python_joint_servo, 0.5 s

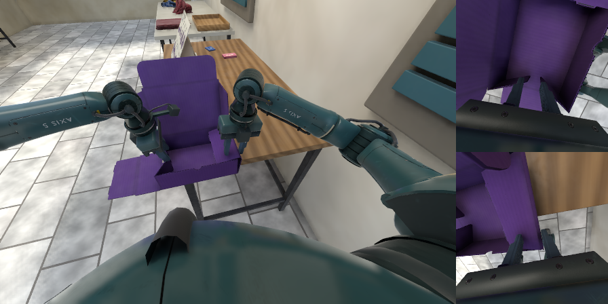R joints 58 35 -56 107 -109 103 -119, 438 -124 865, 2 14 -99, 1 -99 -14, 37. L joints 88 33 -96 98 -95 73 -23, 489 86 858, 12 -15 -98, -99 -3 -12, 33. Torso joints 329. Base. Head -14 49. Camera 104 -20 1254, 64 -16 -75, -25 -97 0
right.servo_j([1.016, 0.604, -0.978, 1.872, -1.896, 1.796, -2.075])
right.gripper.move(0.037)
left.servo_j([1.544, 0.570, -1.670, 1.707, -1.657, 1.277, -0.397])
left.gripper.move(0.033)
torso.move(0.329)
base.move(0.000, 0.000, 0.000)
head.move(-0.251, 0.851)

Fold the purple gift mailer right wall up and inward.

right.servo_j([0.889, 0.701, -0.835, 1.874, -1.754, 1.591, -2.197])
right.gripper.move(0.070)
left.servo_j([1.533, 0.568, -1.678, 1.700, -1.663, 1.271, -0.401])
left.gripper.move(0.034)
